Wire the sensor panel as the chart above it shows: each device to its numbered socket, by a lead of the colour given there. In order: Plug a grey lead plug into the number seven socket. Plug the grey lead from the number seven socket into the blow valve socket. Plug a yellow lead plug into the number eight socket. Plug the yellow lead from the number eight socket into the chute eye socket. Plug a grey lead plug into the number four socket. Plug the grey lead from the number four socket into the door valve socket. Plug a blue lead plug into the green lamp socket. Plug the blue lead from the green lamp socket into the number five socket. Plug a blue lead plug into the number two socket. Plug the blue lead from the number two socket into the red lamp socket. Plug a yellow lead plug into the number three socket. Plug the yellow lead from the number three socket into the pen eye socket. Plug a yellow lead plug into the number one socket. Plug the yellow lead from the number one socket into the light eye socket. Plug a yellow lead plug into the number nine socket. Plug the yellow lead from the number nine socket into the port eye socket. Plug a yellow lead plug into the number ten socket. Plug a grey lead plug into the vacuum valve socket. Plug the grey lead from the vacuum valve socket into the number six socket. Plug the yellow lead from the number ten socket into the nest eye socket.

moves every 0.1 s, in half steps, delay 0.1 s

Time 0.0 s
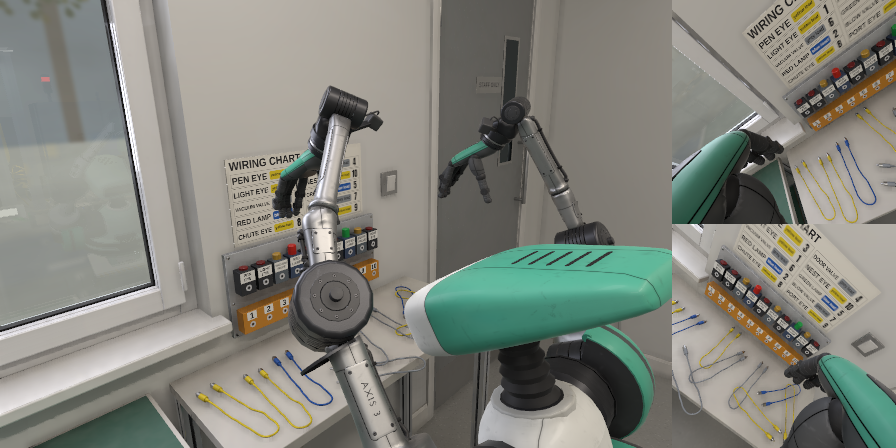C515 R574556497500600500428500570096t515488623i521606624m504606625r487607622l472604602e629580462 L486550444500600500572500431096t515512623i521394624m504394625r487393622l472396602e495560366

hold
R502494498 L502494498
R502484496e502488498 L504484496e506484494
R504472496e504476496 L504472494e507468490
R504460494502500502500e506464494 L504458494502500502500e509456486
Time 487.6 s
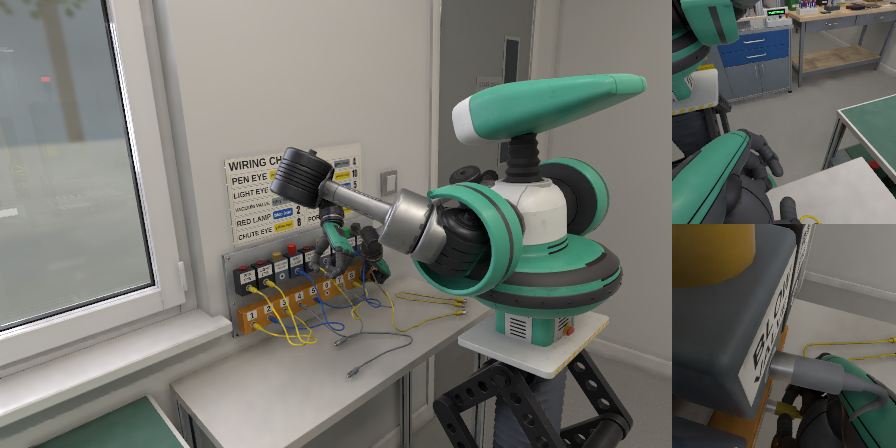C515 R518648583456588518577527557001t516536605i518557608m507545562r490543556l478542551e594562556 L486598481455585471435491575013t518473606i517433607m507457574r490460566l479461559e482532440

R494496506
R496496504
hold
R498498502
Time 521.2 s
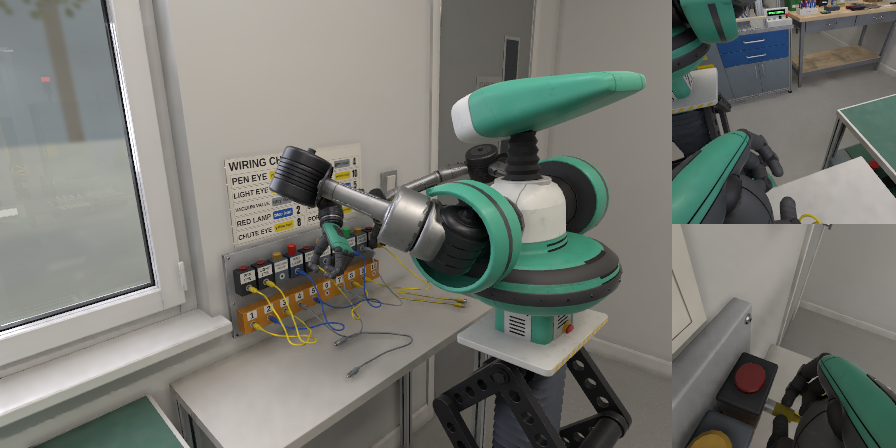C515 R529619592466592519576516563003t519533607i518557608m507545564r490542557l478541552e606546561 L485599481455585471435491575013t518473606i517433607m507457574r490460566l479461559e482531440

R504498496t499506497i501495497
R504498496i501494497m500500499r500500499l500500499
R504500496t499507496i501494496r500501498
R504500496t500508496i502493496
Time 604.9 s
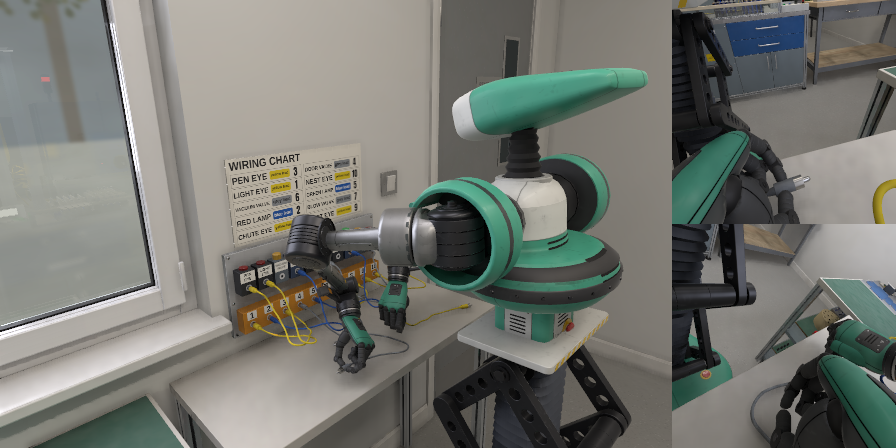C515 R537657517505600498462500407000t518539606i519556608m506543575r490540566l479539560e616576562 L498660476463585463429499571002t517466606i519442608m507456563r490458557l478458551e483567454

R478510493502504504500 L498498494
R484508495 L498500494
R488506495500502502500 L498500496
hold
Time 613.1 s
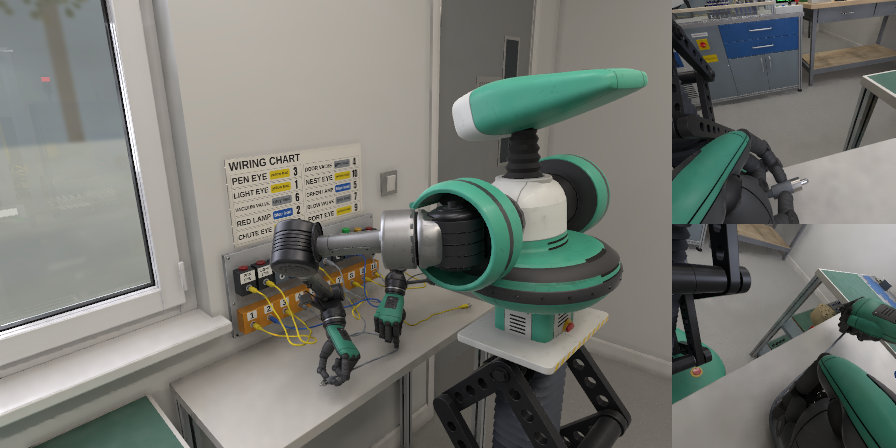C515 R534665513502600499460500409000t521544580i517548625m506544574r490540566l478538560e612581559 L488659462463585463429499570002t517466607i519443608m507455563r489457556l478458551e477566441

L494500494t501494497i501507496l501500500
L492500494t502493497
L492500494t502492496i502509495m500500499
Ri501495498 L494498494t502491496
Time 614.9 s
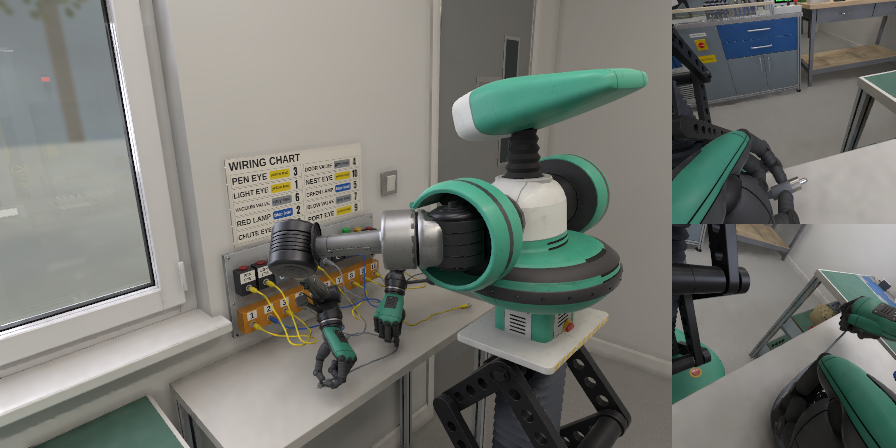C515 R534665513502600499459499409000t521544580i518545623m506544574r490540566l478538560e612581559 L486659460463585463429499570002t518466606i518443608m507455562r489457556l478458551e477565438

L502490500498500502500
L502488500498500502500
Ri500499500 L500488500496500504500
Ri499500500 L500488500
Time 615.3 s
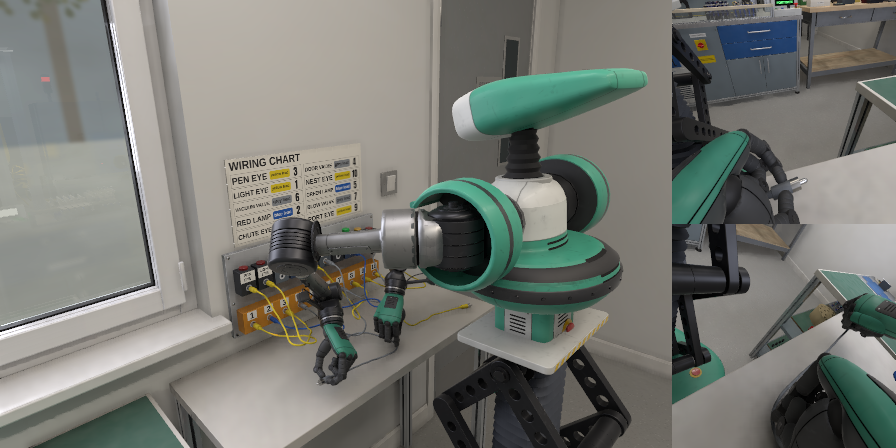C515 R534665513502600499459499409000t521543580i518544623m506544574r490540566l478538560e612581559 L486656460461584462429500571002t518466606i518443608m507455563r489457556l478458551e477564439

Ri500501500 L500488500498500504500
Ri500502501 L500488500496500504500
L500488502
Ri500501501 L500488502498500502500
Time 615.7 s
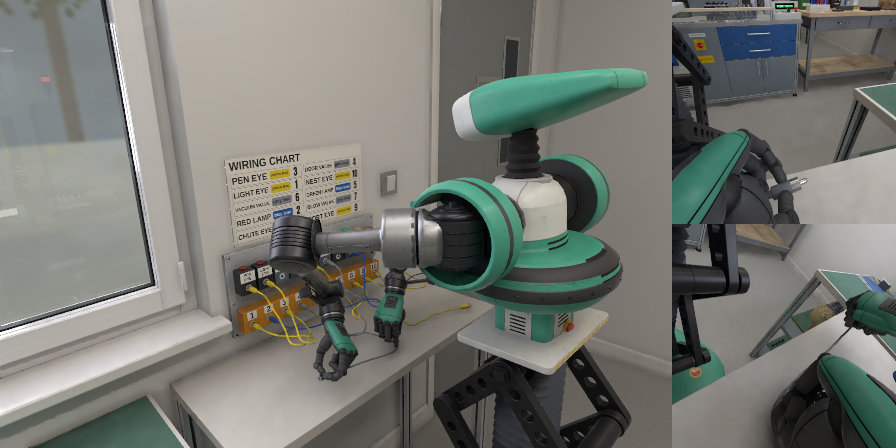C515 R534664513502600499459499409000t521544580i517547624m506544574r490540566l478538560e612581559 L486654460459582459429500571002t518466606i518443608m507455563r489457556l478458551e477564439

L500488500498500504500
Ri499501500 L500490500496500504500
L502490500496500502500
L502488500498500502500
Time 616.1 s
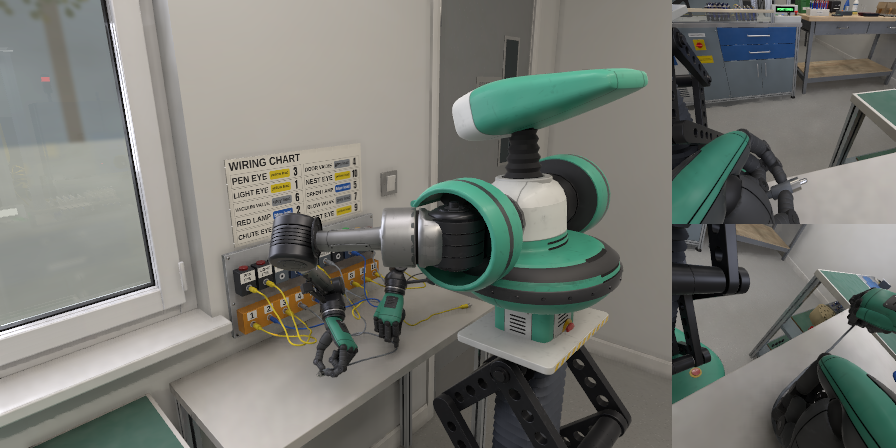C515 R534664513502600499459499409000t521544580i517547624m506544574r490540566l478538560e612581559 L486652461457580457429500571002t518466606i518443608m507455563r489457556l478458551e477563440

Ri499503501 L502488500498500504500
L500488500496500504500
L500488500496500502500
L500490500498500502500
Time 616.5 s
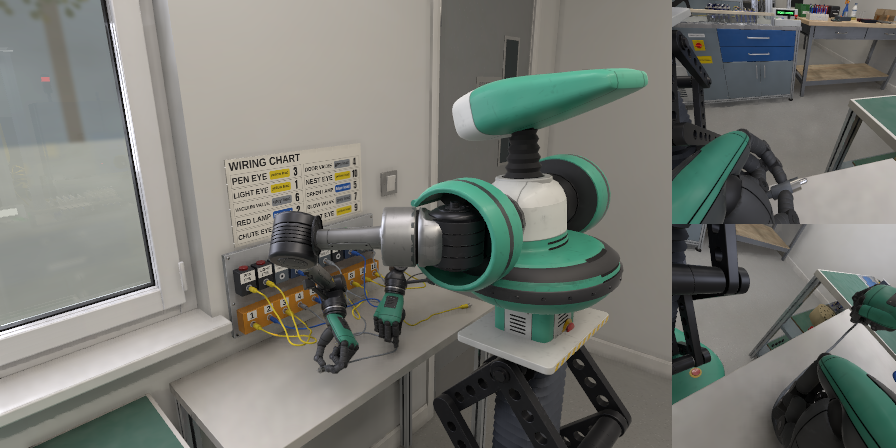C515 R534664513502600499459499409000t521544580i517549625m506544574r490540566l478538560e612581559 L486649461455578456429500571002t518466606i518443608m507455563r489457556l478458551e477562441

L502490500498500504500m500501500r500500501
Ri499500500 L502488500496500504500
Ri500499500 L500488500
L500488500498498502500
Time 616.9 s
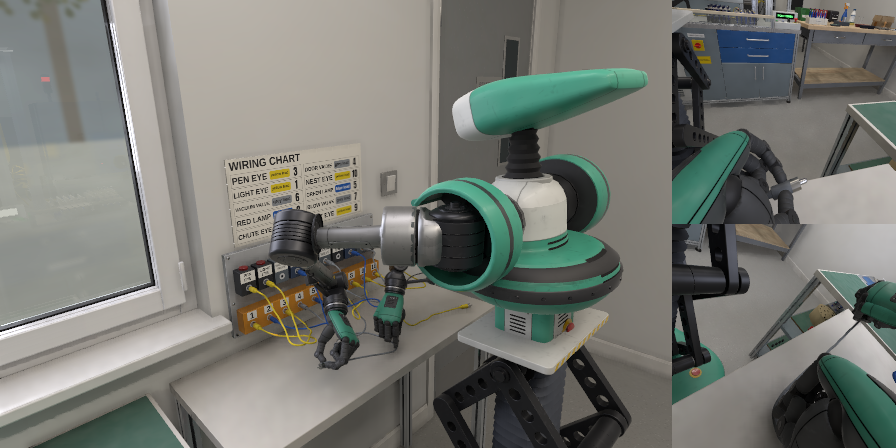C515 R534664513502600499459499409000t521544580i517550625m506544574r490540566l478538560e612581559 L486647461454576454429500571002t517466606i518443608m507455563r490457557l478458551e477561442

L500488500496498504500i501505497r500500499
Ri500498499 L500488500496500504500t501495497i501506496
L500488500t502494497i502507496
Ri500497499 L500488500498500502500t502493496i502508496
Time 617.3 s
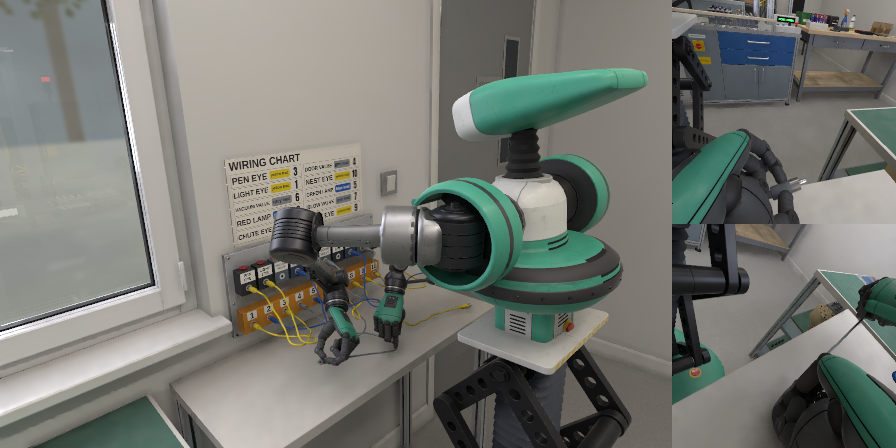C515 R533664513502600498459499409000t521544580i517550625m506544574r490540566l478538560e612581559 L487644461452574452429500570002t517466606i518443608m507455563r490457556l478458551e477560442

Ri500496499 L500488500498500504500t502492496m500499499
L500488500496500504500t502491496i501509495
Ri501495498 L500488500
Ri501495498 L502488500498500502500
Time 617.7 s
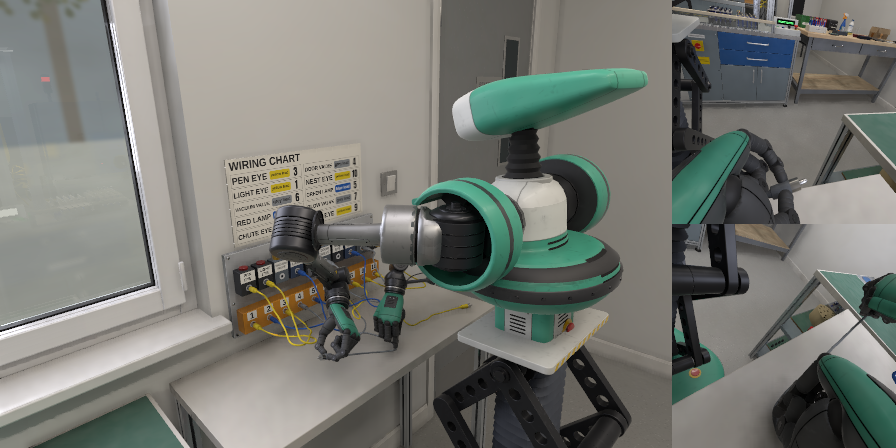C515 R533664513502600498459499409000t521544580i517550625m506544574r490540566l478538560e612581559 L487642461451572450429500570002t518466606i519443608m507455562r490457556l478458551e477559443

Ri501494498 L502488500498500504500
L500488500496500504500
Ri501493498 L500488500
Ri501492497 L500488498498500502500
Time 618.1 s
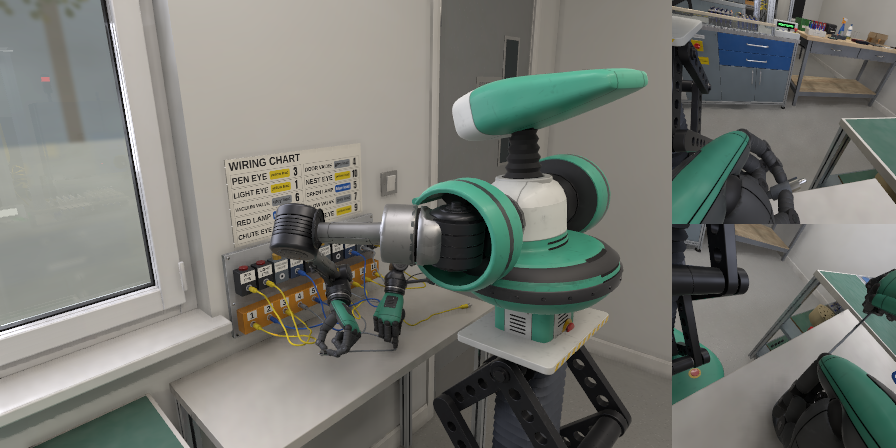C515 R533664513502600498459499409000t521544580i517551625m506544574r490540566l478538560e612581559 L487639462449570449429500570002t518466606i519443608m507455562r490457556l478458551e478559444

R500500500500500500500 L500502498500500500500
Ri501492497 L498506498500500500500
Ri500498499
Ri500501500
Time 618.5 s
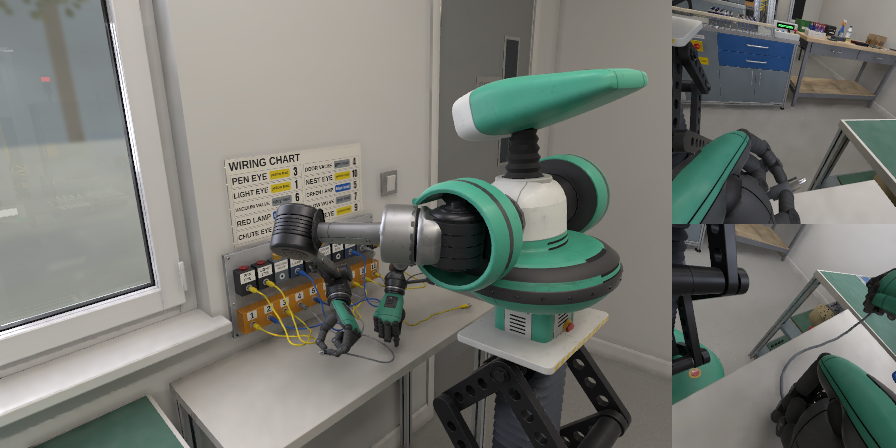C515 R533664513502600498459499409000t521543580i518543623m506544574r490540566l478538560e612581559 L487639462449569449429500570002t518466606i519443608m507455562r490457556l478458551e478559444

hold
Ri500502501 L500500500
Lt500494497i501507497
R498494500 Lt500497498i500504498
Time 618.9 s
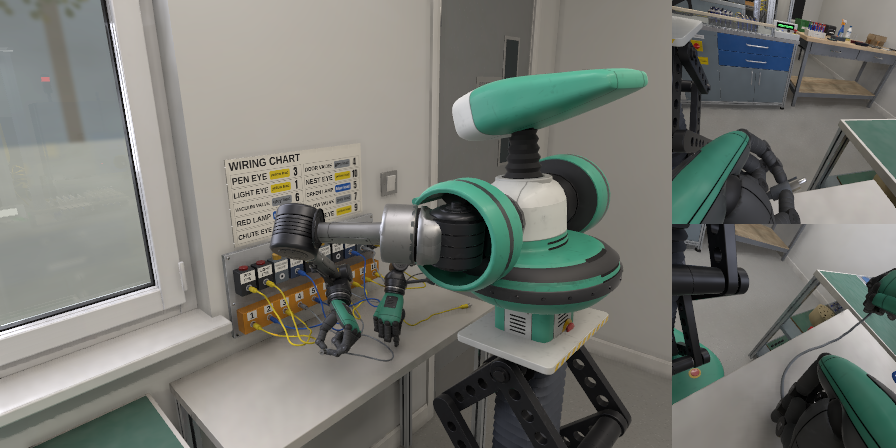C515 R533664513502600498459499409000t521543580i518544623m506544574r490540566l478538560e612581559 L487639462449569449429500570002t518466606i519443608m507455562r490457556l478458551e478559444

R498490502502500502500i499502501 L500500498498500502500
R496488504504500506500i499502501 Lm500501501
R496486508504500506500 L500498500500500500500
R493486510504500508500
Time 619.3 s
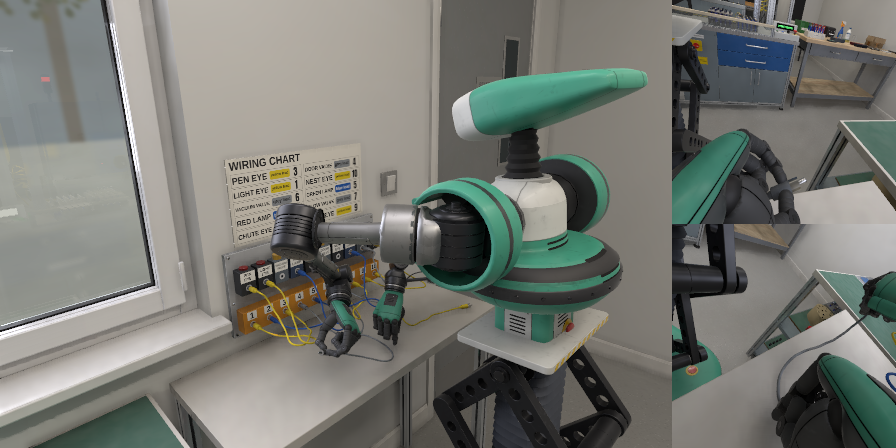C515 R533662513499600500459500409000t521544580i517547624m506544574r490540566l478538560e612580560 L487639461449568448429500570002t518466606i518443608m507455563r490457556l478458551e478559444

R489488511506500508500
R487494513506500508500
R487498513505500510500
R485500513505500510500
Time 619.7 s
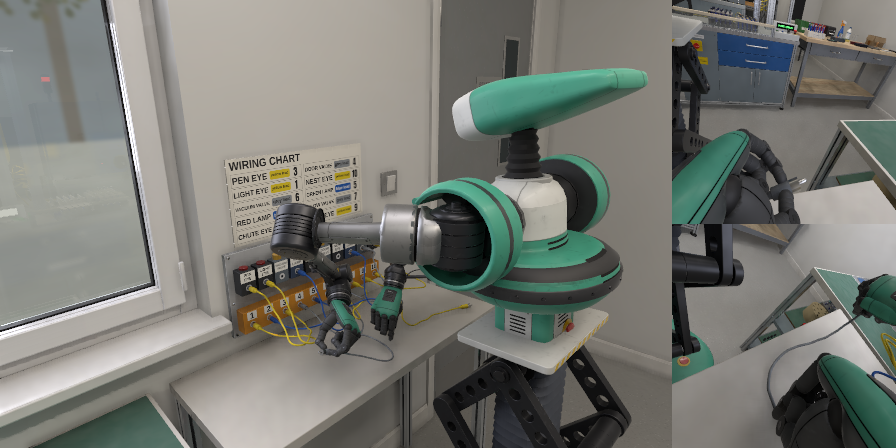C515 R530660516493600504459500409000t521544580i517548624m506544574r490540566l478538560e613579560 L487639461449569448429500570001t518466606i518443608m507455563r490457556l478458551e478559444

R483500513503500510500
R479500513503500510500
R479502513503500510500
R477502513505500510500
